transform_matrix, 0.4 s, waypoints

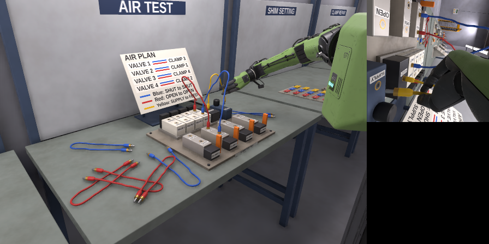R 400 -631 1006, 86 -11 -50, 16 99 6, 0, tips 20 38 124, 21 57 126, 6 33 91, -12 68 122. Base. Camera 358 613 1361, 18 -90 -39, -98 -20 0
matrix: -0.485 0.162 0.859 0.400 0.129 0.985 -0.112 -0.631 -0.865 0.057 -0.499 1.006; gripper: 0.000; thumb: 0.020 0.038 0.124; index: 0.021 0.057 0.126; middle: 0.006 0.033 0.091; ring: -0.012 0.068 0.122
base: 0.000 0.000 0.000

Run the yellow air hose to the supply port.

matrix: -0.424 0.211 0.881 0.398 0.222 0.967 -0.125 -0.634 -0.878 0.143 -0.457 1.004; thumb: 0.020 0.041 0.124; index: 0.021 0.054 0.125
